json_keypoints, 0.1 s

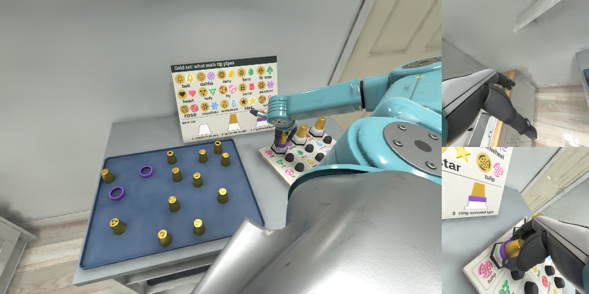R 253 -628 884, 0 0 -100, -17 -98 0, 37, tips 15 18 124, 22 71 125, 4 70 125. L 520 226 1427, 0 0 -100, -100 0 0, 96, tips 15 12 123, 21 -106 124, 4 -106 125. Base. Head -52 46. Camera 104 -63 1404, 43 -55 -72, -79 -62 0
{"right": {"points": [252.7, -627.4, 1004.3, 257.8, -599.5, 884.3, 247.9, -655.8, 884.4], "thumb": [15.3, 18.0, 124.3], "index": [22.2, 70.9, 125.2], "middle": [3.9, 69.6, 125.4]}, "left": {"points": [520.4, 225.7, 1546.6, 462.1, 225.9, 1426.8, 578.1, 225.8, 1426.4], "thumb": [15.2, 12.0, 123.1], "index": [21.2, -105.7, 124.2], "middle": [4.1, -106.2, 125.3]}, "base": [0.0, 0.0, 0.000], "head": [-0.907, 0.803]}

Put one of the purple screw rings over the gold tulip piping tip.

{"right": {"points": [253.5, -626.9, 1003.3, 260.6, -607.1, 883.3, 246.8, -647.2, 883.4], "thumb": [18.2, 37.7, 120.4], "index": [20.5, 57.4, 121.5], "middle": [4.7, 63.1, 122.9]}, "left": {"points": [520.9, 225.7, 1546.4, 462.5, 225.8, 1426.6, 578.5, 225.7, 1426.2]}, "base": [0.0, 0.1, 0.000]}
